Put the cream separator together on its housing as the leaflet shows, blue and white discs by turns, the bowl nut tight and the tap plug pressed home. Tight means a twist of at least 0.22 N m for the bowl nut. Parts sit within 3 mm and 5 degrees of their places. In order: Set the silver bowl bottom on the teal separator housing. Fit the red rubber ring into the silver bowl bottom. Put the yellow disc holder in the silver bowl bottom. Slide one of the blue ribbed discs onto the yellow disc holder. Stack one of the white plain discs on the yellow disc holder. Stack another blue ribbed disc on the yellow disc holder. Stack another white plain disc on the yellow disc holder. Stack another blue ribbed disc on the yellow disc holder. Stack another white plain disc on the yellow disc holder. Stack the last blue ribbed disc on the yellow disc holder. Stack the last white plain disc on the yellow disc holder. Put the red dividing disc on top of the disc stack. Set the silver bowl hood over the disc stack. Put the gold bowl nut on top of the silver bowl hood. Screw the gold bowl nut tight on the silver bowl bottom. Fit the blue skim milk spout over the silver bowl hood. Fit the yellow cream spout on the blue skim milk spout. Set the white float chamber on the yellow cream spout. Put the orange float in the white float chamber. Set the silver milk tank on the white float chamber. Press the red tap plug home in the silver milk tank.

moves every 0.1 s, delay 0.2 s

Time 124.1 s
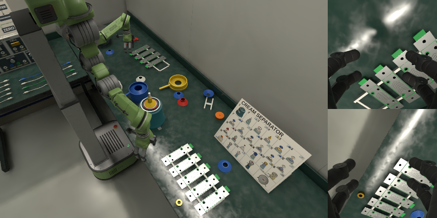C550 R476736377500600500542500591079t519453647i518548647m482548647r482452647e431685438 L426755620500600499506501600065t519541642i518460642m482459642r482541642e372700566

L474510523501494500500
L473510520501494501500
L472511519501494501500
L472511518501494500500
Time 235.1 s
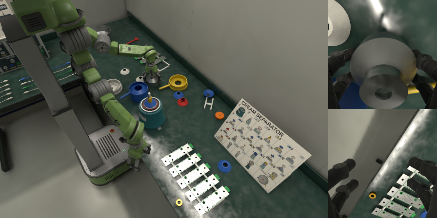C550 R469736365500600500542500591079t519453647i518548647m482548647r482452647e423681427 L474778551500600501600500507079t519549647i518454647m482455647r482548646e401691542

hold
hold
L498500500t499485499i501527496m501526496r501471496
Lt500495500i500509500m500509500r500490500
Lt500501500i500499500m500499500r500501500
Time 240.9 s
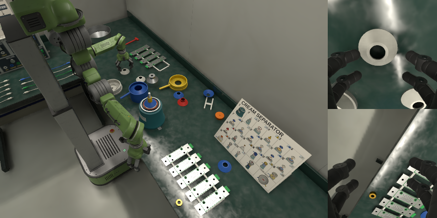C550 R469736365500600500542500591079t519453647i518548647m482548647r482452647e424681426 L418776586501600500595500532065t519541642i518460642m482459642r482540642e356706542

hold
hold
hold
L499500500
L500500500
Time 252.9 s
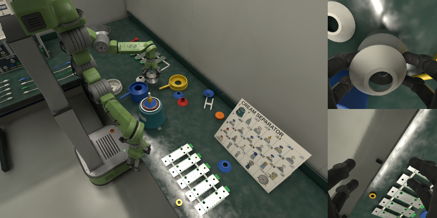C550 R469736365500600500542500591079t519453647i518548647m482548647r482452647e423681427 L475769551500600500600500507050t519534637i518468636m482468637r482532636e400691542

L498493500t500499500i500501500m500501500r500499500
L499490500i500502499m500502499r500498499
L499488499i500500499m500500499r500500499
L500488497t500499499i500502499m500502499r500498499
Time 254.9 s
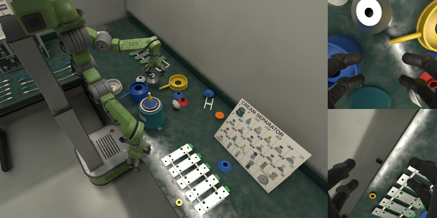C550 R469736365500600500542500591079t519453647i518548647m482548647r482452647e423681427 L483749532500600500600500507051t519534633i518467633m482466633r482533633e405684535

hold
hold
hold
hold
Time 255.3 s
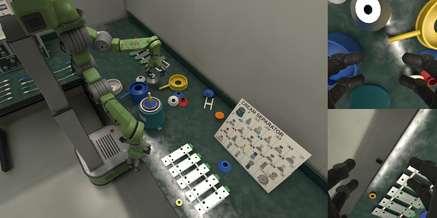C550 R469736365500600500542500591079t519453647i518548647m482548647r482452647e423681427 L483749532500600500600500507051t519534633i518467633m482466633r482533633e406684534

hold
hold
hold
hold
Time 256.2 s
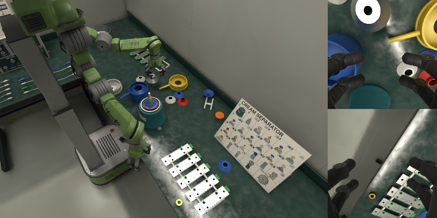C550 R470736366500600500542500591079t519453647i518548647m482548647r482452647e424681428 L483749532500600500600500507051t519534633i518467633m482466633r482533633e406684536

L500502508 B539543500
B538542500
B533536500
B523527500
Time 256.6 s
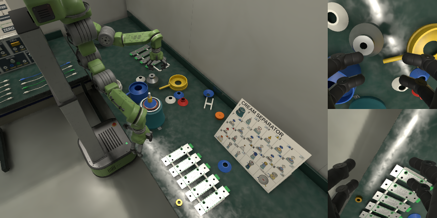C550 R472736387500600500542500591079t519453647i518548647m482548647r482452647e426681449 L486749554500600499600500507051t519534633i518467633m482466633r482533633e408684556

B512514500
hold
hold
hold
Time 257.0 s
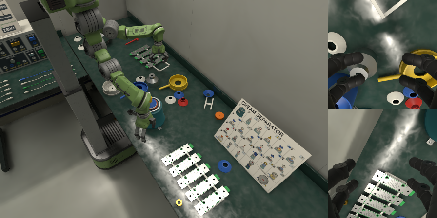C550 R474735404500600499542501591079t519453647i518548647m482548647r482452647e428681464 L488749570500600499600500507051t519534633i518467633m482466633r482533633e410684571

hold
hold
hold
hold
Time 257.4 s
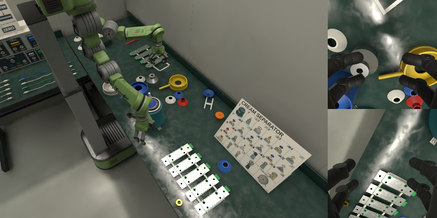C550 R474736400500600501542499591079t519453647i518548647m482548647r482452647e428681463 L488748567500600500600500507051t519534633i518467633m482466633r482533633e411684571

hold
hold
hold
R498496500 L492499506500497500500t500502503i500497504m500497504r500503504
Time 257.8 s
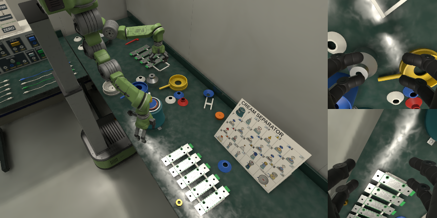C550 R474736403500600500542500591079t519453647i518548647m482548647r482452647e428681464 L488749569500600499600500507051t519534633i518467633m482466633r482533633e411684571

R498491502 L484500514500494500500t500506508i500493509m500493509r500507509
R497489502 L474502522500491500500t500505507
R496489500 L466502527500488500500
R496490498 L461502531500485500500t500501502
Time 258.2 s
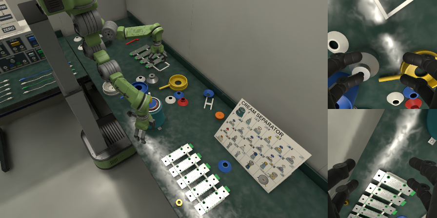C550 R474735402500600500542500591079t519453647i518548647m482548647r482452647e428680464 L485749571500600500599500511058t519537637i518463637m482462638r482537637e408686572

R497490497 L459501533500484500500
R497491497 L458501534500484501500t499500500
R497491499 L458502535500483501500
R497491500 L459503536501483501500t500501500
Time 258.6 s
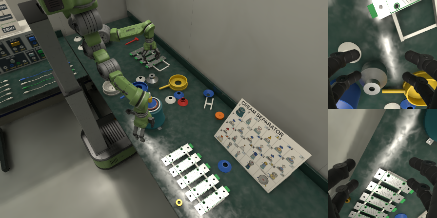C550 R473731401500600500542500591079t519453647i518548647m482548647r482452647e428679463 L471750583501600500595499530064t519540642i518459642m482459642r482541642e393694577

R497491500 L459503535501484501500
R497491500 L458502533501484501500
R497490499 L456502531500483501500
R497490498 L454502530500483501500
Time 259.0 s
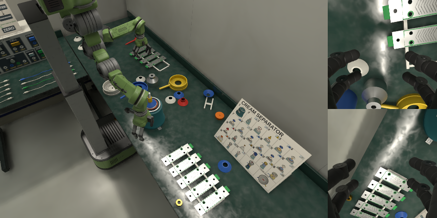C550 R473727401500600500542500591079t519453647i518548647m482548647r482452647e428677463 L454750597501600500586499552065t518540642i518459642m482459642r482541642e379700579

R497490499 L454502530500483501500
R497491499 L454503528501484501500
R497491499 L454503527501484501500
R497491499 L452503526500484501500
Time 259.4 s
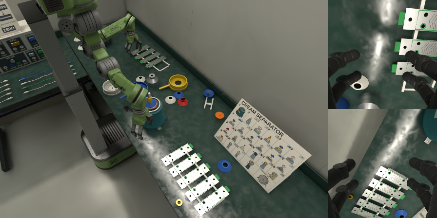C550 R472723400500600500542500591079t519453647i518548647m482548647r482452647e428675462 L436751609501600500571499571065t519540642i518459642m482459642r482541642e366702579

R497491499 L450503525500484501500
R497494500 L449504524500484501500
L450505524501484501500
L451506524501484501500
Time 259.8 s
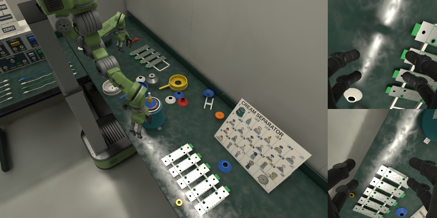C550 R471720400500600500542500591079t519453647i518548647m482548647r482452647e428673462 L416752620501600500553500585065t519540642i518459642m482459642r482541642e355703575

L452506523500484501500
L451506523500484501500
L451506522501484501500
L450505522501484501500
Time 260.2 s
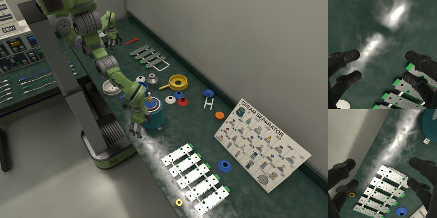C550 R471720400500600500542500591079t519453647i518548647m482548647r482452647e428673462 L396754629501600500532500595065t519540642i518459642m482459642r482541642e349703569

L449505521500484501500
L450506519500484501500
L452508518500485501500
L454508517500486501500
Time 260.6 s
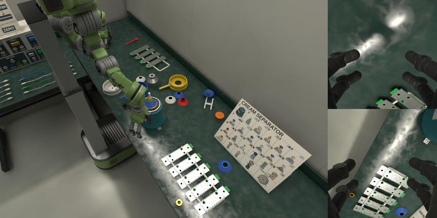C550 R471720400500600500542500591079t519453647i518548647m482548647r482452647e428673462 L376756637501600500510500600065t519540642i518459642m482459642r482541642e350704566

L455507517501487501500
L455507516501488501500
L454508515500488501500
L454508515500487501500
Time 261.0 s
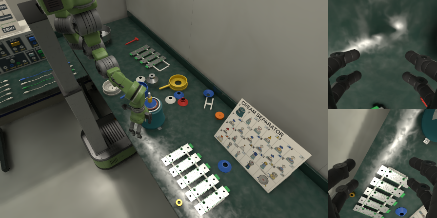C550 R471720400500600500542500591079t519453647i518548647m482548647r482452647e428673462 L357759644501600500489500599065t519540642i518459642m482459642r482541642e352704568

L455509515500487501500
L455510514500487501500
L456510514500488501500
L460510516500489501500
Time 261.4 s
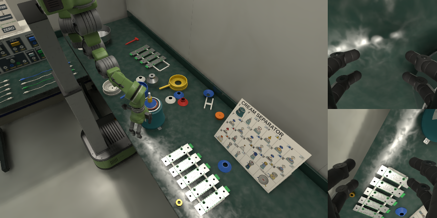C550 R471720400500600500542500591079t519453647i518548647m482548647r482452647e428673462 L339762650501600500472500596065t519540642i518459642m482459642r482541642e352705575

R500499500 L465510517500490501500
L471510518
L476510519501497501500
L479510521501498501500
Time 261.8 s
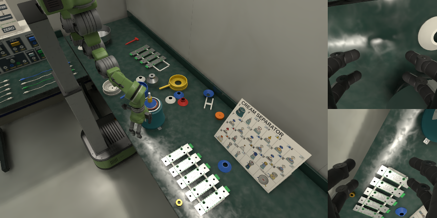C550 R471719400500600500542500591079t519453647i518548647m482548647r482452647e428673462 L323766656501600500457501590065t519540642i518459642m482459642r482541642e348705584

L482510522500498501500
L483509522
L484509522501499501500
L483510522501498500500
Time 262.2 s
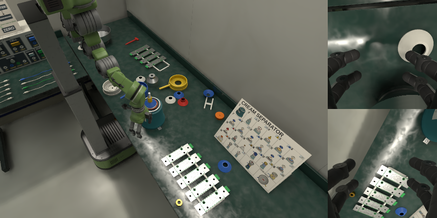C550 R471719400500600500542500591079t519453647i518548647m482548647r482452647e428673462 L314771664500600500454501589065t519540642i518459642m482459642r482541642e343704594

L484510522
L486508519
L489506515501499501500
L493503508
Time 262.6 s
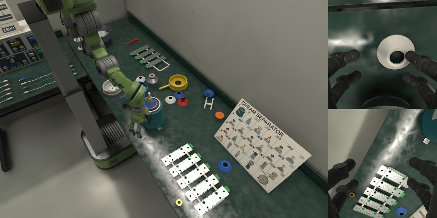C550 R471719400500600500542500591079t519453647i518548647m482548647r482452647e428673462 L307775673500600500452501588065t519540642i518459642m482459642r482541642e338701604

hold
hold
hold
hold
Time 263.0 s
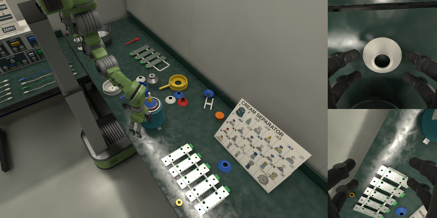C550 R471719400500600500542500591079t519453647i518548647m482548647r482452647e428673462 L304777677500600500451500587065t519540642i518459642m482459642r482541642e335699609

hold
L500501500
R500500500 L501501500
hold
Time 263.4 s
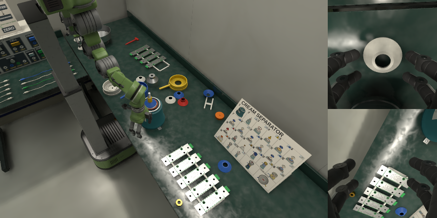C550 R471719400500600500542500591079t519453647i518548647m482548647r482452647e428673462 L304777677500600500451499587065t519540642i518459642m482459642r482541642e335699609

hold
hold
L500504500
L500509500
R500500500 L499512500
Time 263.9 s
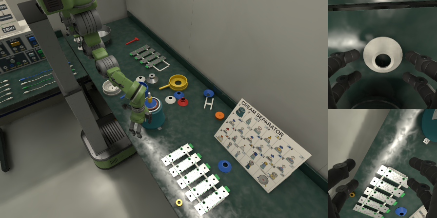C550 R471719400500600500542500591079t519453647i518548647m482548647r482452647e428673462 L304777677500600500451499587065t519540642i518459642m482459642r482541642e336699609

L499511501
L499510501500500499500
L500508501
L500506500500500500500
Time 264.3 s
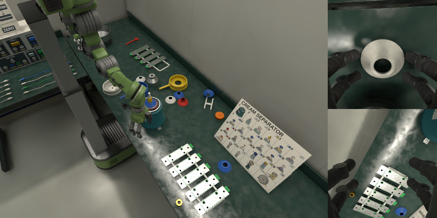C550 R471719400500600500542500591079t519453647i518548647m482548647r482452647e428673462 L304782677500600500451500587065t519540642i518459642m482459642r482541642e335699610

L501505500
L500504500
L500504500
L499504500
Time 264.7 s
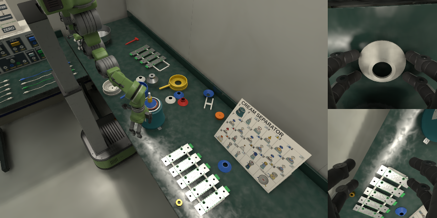C550 R471719400500600500542500591079t519453647i518548647m482548647r482452647e428673462 L304785678500600500451500587065t519540642i518459642m482459642r482541642e334698611

L499505499
Lm500501500
hold
hold
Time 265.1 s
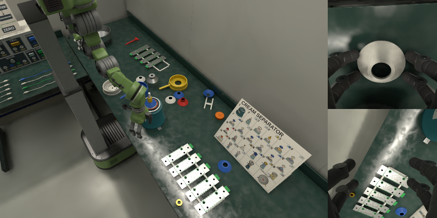C550 R471720400500600500542500591079t519453647i518548647m482548647r482452647e428673462 L304785678500600500451500587065t519540642i518459642m482459642r482540642e334698612

Lt500496495i500505495m500505495r500497495
Lt500497500i500506500m500506500r500496500
L500504499t500494499i500510499m500509499r500491499
Li500507500r500493500
Lm500506499
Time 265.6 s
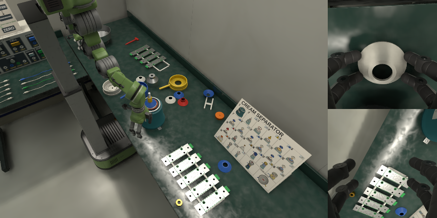C550 R471720400500600500542500591079t519453647i518548647m482548647r482452647e428673462 L304785678500600500451500587059t519537640i518462640m482463640r482537640e334698612

Li500505499
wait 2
L503500495499501500500
L506497491
L509495487499502500500
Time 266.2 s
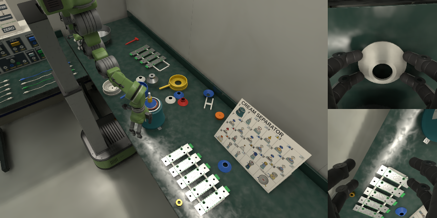C550 R471720400500600500542500591079t519453647i518548647m482548647r482452647e428673462 L304785678500600500451500587056t519536640i518464640m482464640r482536640e334698612

L512495483i500505499m500505499
L517497476500503500500t500497499i500506499m500506499r500492498
L523498470500504500500
L528500465500505500500
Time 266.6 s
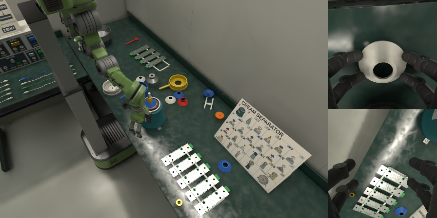C550 R471719400500600500542500591079t519453647i518548647m482548647r482452647e428673462 L308784672500600500453500588054t519535640i518465640m482465640r482536640e337701606

L532500463499506500500t500499500
L538501466499507499500
L542500472500509499500t500499499i500504498m500504498r500497498
L545500476500512499500t500498498i500502498r500499499
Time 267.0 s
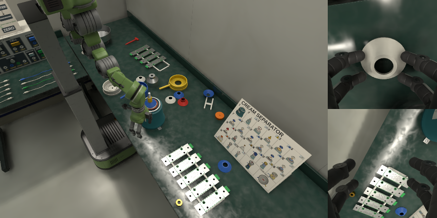C550 R471719400500600500542500591079t519453647i518548647m482548647r482452647e428673462 L320783658499600500460500592048t519533639i518469639m482469639r482530639e346706590

L546500479499514499500t500499498i500500498m500500498r500501499
L547500484499515499500t500499498i500501498m500500498r500500498
L547501488500515499500t500505499i500492499m500492499r500508499
L549502488500515499500i500492500
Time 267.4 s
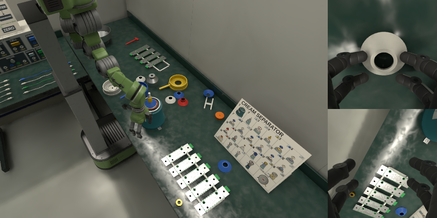C550 R471720400500600500542500591079t519453647i518548647m482548647r482452647e428673462 L339783649499600500477500597045t519532637i518471637m482471637r482529637e352708576

L549502487500515499500t500503499
L545501489500514499500
L539500491499512499500t500501500
L529500494499509498500t500501500
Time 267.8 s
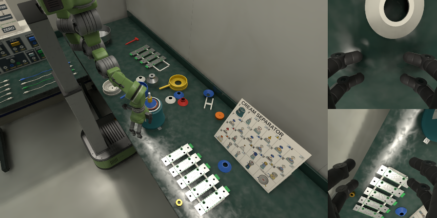C550 R471720400500600500542500591079t519453647i518548647m482548647r482452647e428673462 L359783643499600500498500600056t519536636i518464636m482464636r482536636e352708569

L520500496500506498500
L510500499
L503500500
hold
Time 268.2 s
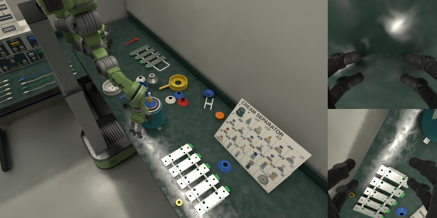C550 R471720400500600500542500591079t519453647i518548647m482548647r482452647e428673462 L370783641500600500510500600057t519536636i518464637m482464636r482536636e351708568

Lt500500501
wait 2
L499500501
hold
L499500501
hold
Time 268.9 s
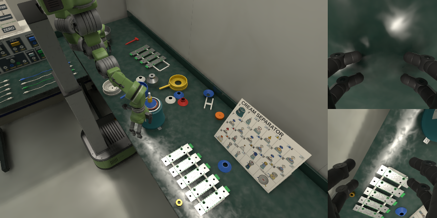C550 R471720400500600500542500591079t519453647i518548647m482548647r482452647e428673462 L371783641500600500510500600057t519536637i518464637m482464636r482536636e351708568

hold
L496494501t500504505i500496505m500496505r500504505
L492488502
L487486503500499500500m500497504r500503504
L483489504499497500500
L477492505500494501500i500500501
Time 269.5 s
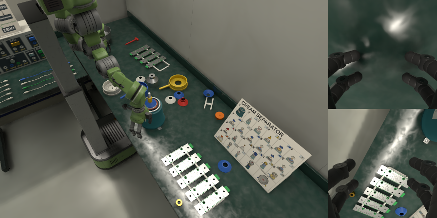C550 R471720400500600500542500591079t519453647i518548647m482548647r482452647e428673462 L369781642500600500510500600064t519540641i518460640m482460640r482540640e351707568

L473496505500492501500
L471498505500490500500
L470500506500490500500
L470500506500490501500
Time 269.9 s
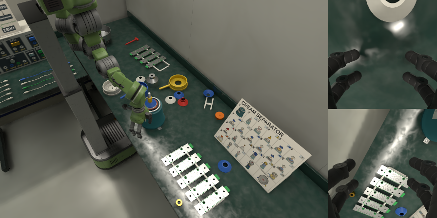C550 R471720400500600500542500591079t519453647i518548647m482548647r482452647e428673462 L360777643500600500503500600065t519540642i518459642m482459642r482541642e352707568

L470500506500490501500
L470499506500490501500
L471499506500491501500
L475499505500492501500
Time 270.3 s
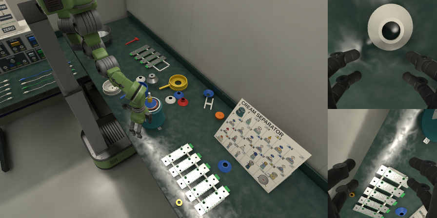C550 R471720400500600500542500591079t519453647i518548647m482548647r482452647e428673462 L348777645500600500488500599065t519540642i518459642m482459642r482541642e352707569

L481499504500494501500
L489499502
hold
hold
